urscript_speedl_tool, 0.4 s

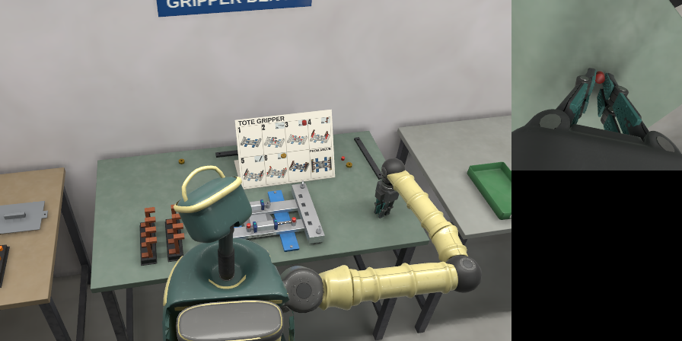R 543 1547 1425, 1 100 0, 50 0 -87, 15. Base. Camera 1568, 1 68 73, 100 -2 0

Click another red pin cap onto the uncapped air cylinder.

speedl(in_tool([0.002, 0.000, -0.059, 0.00, 0.00, 0.00]), a=5)
rq_move(237)
set_base([0.000, 0.000, 0.000])
